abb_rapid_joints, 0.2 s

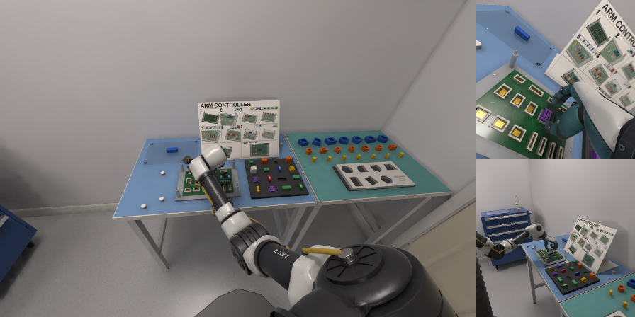R joints 33 5 73 -14 -70 29, 612 -319 63, 1 -1 -100, 87 -49 1, 38, tips 15 20 124, 23 73 126, 7 73 125, -10 40 66, -21 39 59. Torso joints 321. Base. Head -36 40. Camera 88 -53 687, 58 -45 -68, -59 -81 3
MoveAbsJ [33.1,4.7,73.3,-14.0,-70.1,28.9], vmax, fine, tool0;
g_MoveTo 37.7;
Set_thumb [15.5,20.5,124.3];
Set_index [23.4,73.2,125.5];
Set_middle [6.7,73.2,125.3];
Set_ring [-9.7,39.8,66.2];
Set_little [-21.3,38.9,59.4];
Set_torso [320.7];
Set_base [0.0,0.0,0.0];
Set_head [-35.9,39.9];

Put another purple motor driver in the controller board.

MoveAbsJ [31.8,7.4,77.1,-10.9,-72.5,27.7], vmax, fine, tool0;
g_MoveTo 37.1;
Set_thumb [15.4,20.7,124.3];
Set_middle [6.6,73.5,125.1];
Set_ring [-9.8,39.9,66.3];
Set_little [-21.2,39.0,59.4];
